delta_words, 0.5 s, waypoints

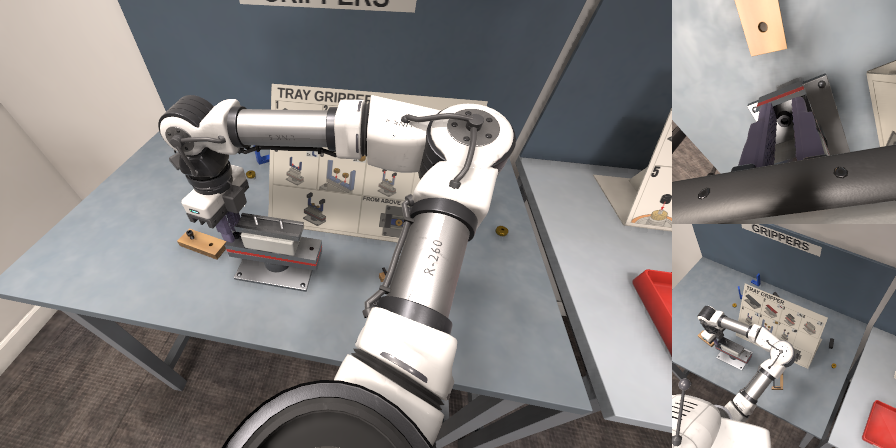R -202 445 390, 0 100 0, 35 0 94, 17. Base. Camera 528, 0 74 68, 100 0 0

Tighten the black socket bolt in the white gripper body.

R left 1 near 5 ccw 39
